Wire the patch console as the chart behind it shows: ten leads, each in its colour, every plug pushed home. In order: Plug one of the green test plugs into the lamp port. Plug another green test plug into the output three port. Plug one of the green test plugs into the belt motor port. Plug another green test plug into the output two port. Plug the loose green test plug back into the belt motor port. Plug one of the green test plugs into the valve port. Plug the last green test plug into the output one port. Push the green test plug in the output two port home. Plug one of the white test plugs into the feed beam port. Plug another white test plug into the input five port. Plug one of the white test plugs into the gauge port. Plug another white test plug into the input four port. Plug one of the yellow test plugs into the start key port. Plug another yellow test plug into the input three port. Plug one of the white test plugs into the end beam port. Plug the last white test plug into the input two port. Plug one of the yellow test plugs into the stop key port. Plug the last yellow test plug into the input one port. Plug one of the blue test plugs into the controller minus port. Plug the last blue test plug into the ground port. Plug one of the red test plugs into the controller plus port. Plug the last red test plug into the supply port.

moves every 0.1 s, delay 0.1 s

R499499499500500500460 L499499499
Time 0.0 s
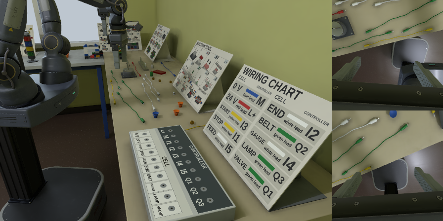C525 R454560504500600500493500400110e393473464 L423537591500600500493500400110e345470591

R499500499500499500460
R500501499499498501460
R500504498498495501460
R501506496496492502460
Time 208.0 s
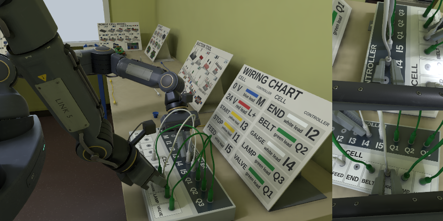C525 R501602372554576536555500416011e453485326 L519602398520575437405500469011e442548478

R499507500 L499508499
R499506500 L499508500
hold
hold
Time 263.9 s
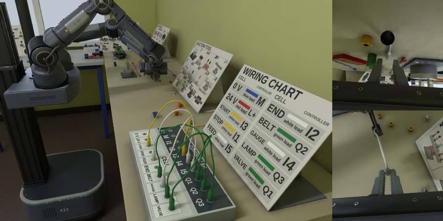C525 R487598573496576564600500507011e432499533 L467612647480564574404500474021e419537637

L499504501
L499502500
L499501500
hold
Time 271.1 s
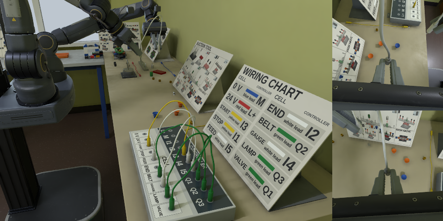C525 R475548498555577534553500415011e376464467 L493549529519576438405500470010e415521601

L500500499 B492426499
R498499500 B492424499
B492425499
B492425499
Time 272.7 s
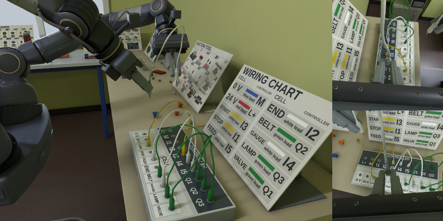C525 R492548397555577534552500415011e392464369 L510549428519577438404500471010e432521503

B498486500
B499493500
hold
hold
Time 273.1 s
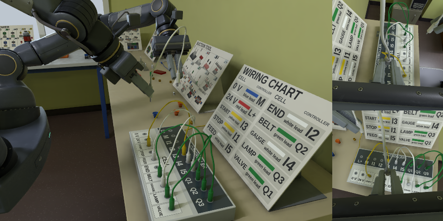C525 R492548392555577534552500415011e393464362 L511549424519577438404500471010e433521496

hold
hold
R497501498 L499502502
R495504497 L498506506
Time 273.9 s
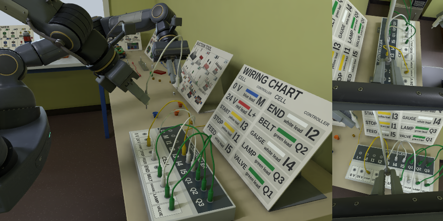C525 R489555390554577534554500416011e395463356 L511556429519576438404500471010e431524500

R495528495 L498530506500499500500
R498527498 L497529503
R499522500 L497524501e500514505
R499516500 L498518500
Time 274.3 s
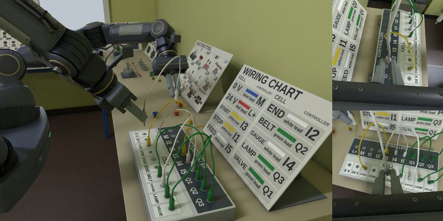C525 R488565388554577535554500416011e403464349 L510567431519576438405500470010e431528503

R498512501 L499513500
R499510500 L499511499
R499511500e520505482 L499512499
R499511500 L499513499
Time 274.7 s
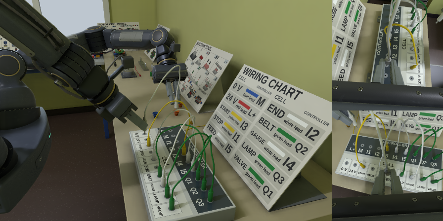C525 R488572389554577535554500416011e412467343 L510574430519576438405500470010e431533505

R498512499e521509477 L500513499
R498513500 L500512498
R499513499 L500512498
R499513500 L499512497
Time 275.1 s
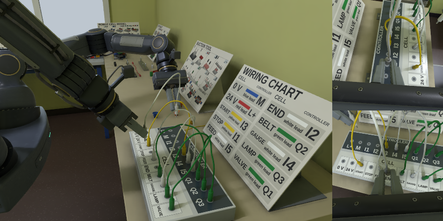C525 R488576388554577534554500416011e418470337 L511579430519576438405500470010e431535505

R500515501 L500514495e503511498
R503520502 L501517490
R507524503 L502520485
R511523504 L504520480
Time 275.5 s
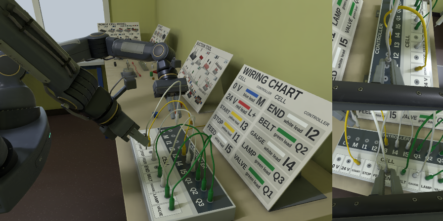C525 R489584389554577535554500416011e427475333 L511586427519576438405500470010e432539504

R512520503 L504518478
R510518503 L502516480
R507516502e524518494 L501514485
R504512501 L500511491
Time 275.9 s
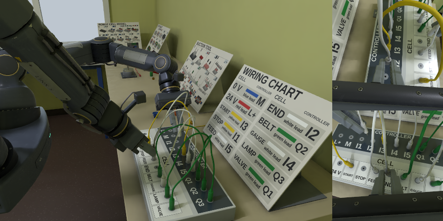C525 R494593390554577535554500416011e439482331 L513594419519576438405500470010e436542499

R501508500 L500508496
R499505500 L499505498
R499502500 L499502500e501506499
R499501500
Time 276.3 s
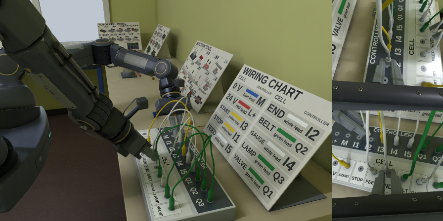C525 R495596390554577535554500416011e444487329 L513597417519576438405500470010e438544497

hold
hold
hold
R500500500
R500501500 L499500500
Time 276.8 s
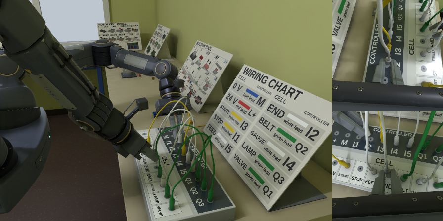C525 R495596391554577535554500416011e444487330 L513597417519576438405500470010e438545497

R500501500 L499501500
R499501500 L500502500
R499501500 L500502501
R499502500 L499502500
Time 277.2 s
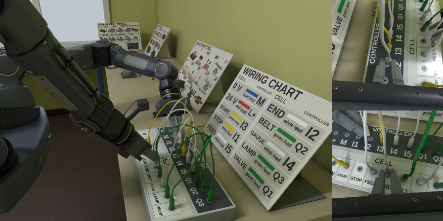C525 R495597391554577535554500416011e445487330 L514598417519576438405500470010e438545497

R499503499 L499501500
R499503499 L500501500
R499502500 L500502500
R499501501 L499503501
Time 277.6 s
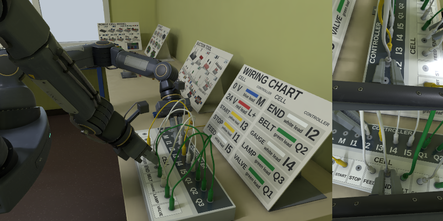C525 R495598390554577535554500416011e446489329 L514599417519576438405500470010e438546497

R499502501 L499503501
R499503500 L499503501
R500503500 L499503501
R500504500
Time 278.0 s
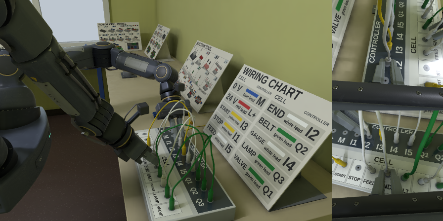C525 R495599390554577535554500416011e447490329 L514600417519576438405499470010e438547497

R500503500 L499502500
R500503500
hold
hold
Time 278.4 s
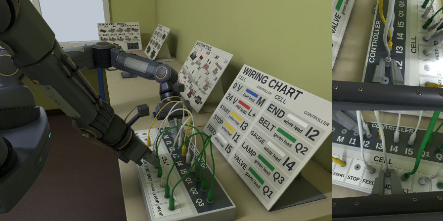C525 R495601390554577535554500416011e448491329 L514601417519576438405500470010e438547497

hold
R500501500 L499501500
R500502500 L499502500
R500503500 L499504500
R499505500 L499505500
R499507500 L499506500
R499508500 L500508500
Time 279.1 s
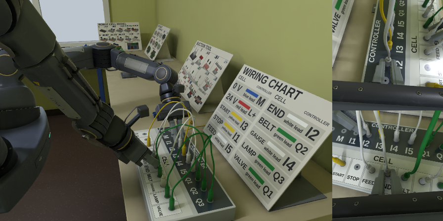C525 R495601390555576535554500416011e449492328 L514601417520576438405500470010e438548497

R499508500 L500509500
R500506500 L499510500
L499508500
R500506500 L499508500
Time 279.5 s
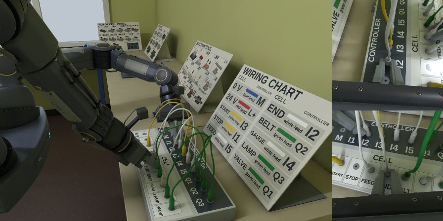C525 R495602390555576535554500416011e450493328 L514603417520576438405500470010e438549497

hold
hold
R499505500 L499507500
R499503499 L500506500
R499501499 L500504500
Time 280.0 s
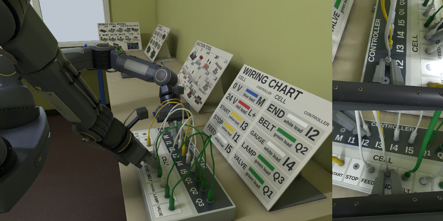C525 R495602390555576535554500416011e450493328 L514603417520575437405500470010e438549497

R499500499 L500502500502500500500
R499499500 L500500500
R500498500 L499498500
L499497500
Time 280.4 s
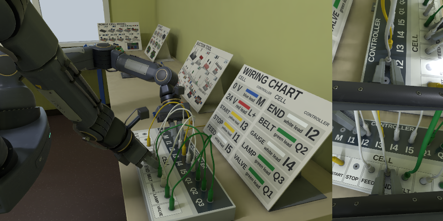C525 R495602390554577535554500416011e449492328 L514603417519576438405500470010e438548497

L499496500
hold
hold
L500497500
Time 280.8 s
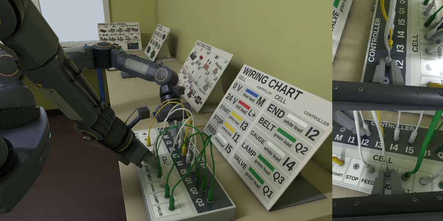C525 R495602390553577535554501416011e449492328 L514603417519577439405500470010e438547497

L500498500
R499499500 L500499500
R500500500
L500500500
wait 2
R500500500500500499514 L500500500500500500514
R500500500500500499511 L500500500500500500512
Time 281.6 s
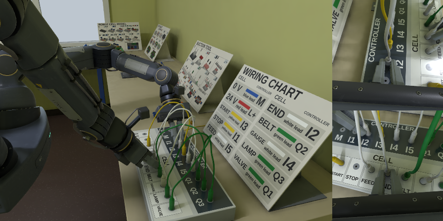C525 R495602390554577535554500416011e449492328 L514603417519577439405500470010e438547496

hold
hold
R498500500
hold
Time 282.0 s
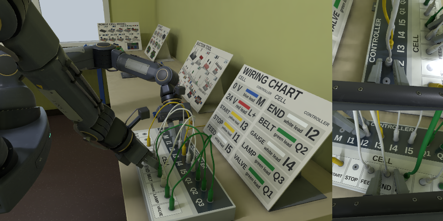C525 R496602390554576535554500416022e450493328 L514603417519577439405500470022e438548496

hold
hold
R497499499 L498499502
R495499498 L497499506
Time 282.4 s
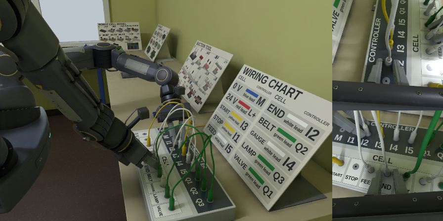C525 R495602390554576535554500416022e449493328 L514603417519577439405500470022e438548496

R491498495 L495498512
R488497492 L494498516
R485494490 L493498519e490504515
R484492490 L492498521
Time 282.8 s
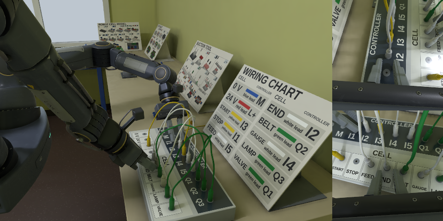C525 R491601387554576535554500416022e446491325 L512602423519577439405500470022e435548501

R484489491 L491495522
R485485492500500500504 L491490523500500499504
R487480493 L491485524
R488478494 L491480525
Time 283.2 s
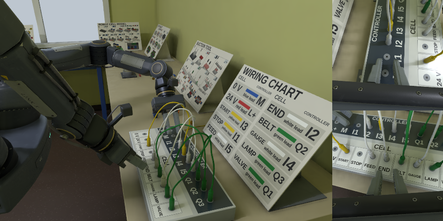C525 R485595384555576535554500416026e438485323 L508599433520577439405501470026e430546508

R489476495 L490475526
R490477495 L491472526
R491479495 L492472525e487490512
R492482495 L494476521
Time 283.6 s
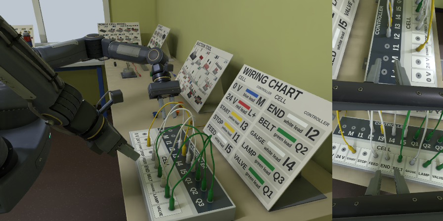C525 R481586382555576535554500416026e424476325 L505588443520577439405501470026e423540514

R494488496 L496484515
R496493497 L497489509
R498496498 L498494504
hold
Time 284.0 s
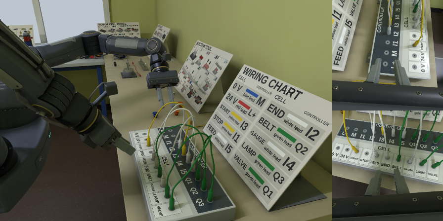C525 R480582380554576535554500416026e418474325 L504583448520577439405501470026e421538516

R499499500
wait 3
R500500499
hold
hold
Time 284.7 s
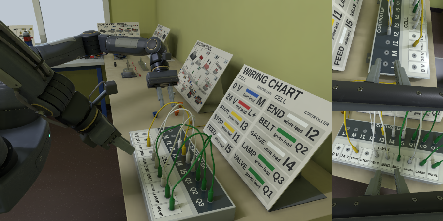C525 R480582380554576535554500416026e418474325 L504583448520577439405500470026e421538516

hold
B500503500
B501513500
B502528500
B502543500
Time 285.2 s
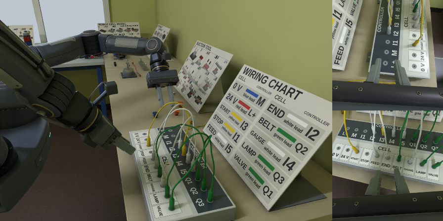C525 R479583383554576535554500416026e417474331 L503583450520577439405501470026e420538521

B503553501
R498499500500500500500 B503561501
R499499500 B504563500
B503560500
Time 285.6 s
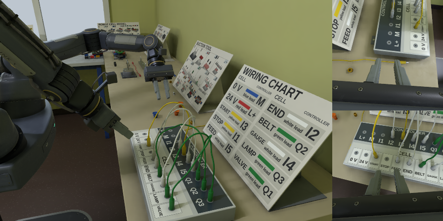C525 R475582406554576535554500416026e412474354 L498583474520577439405500470026e415538545

B503553501
B502544501
B502532500
B501516500
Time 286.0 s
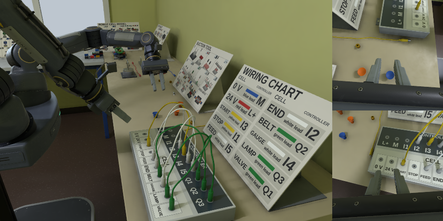C525 R471582425554576535554500416026e409474369 L494583493520576439405500470026e411538560

B506508500
B516510500
B530519500
B540526500
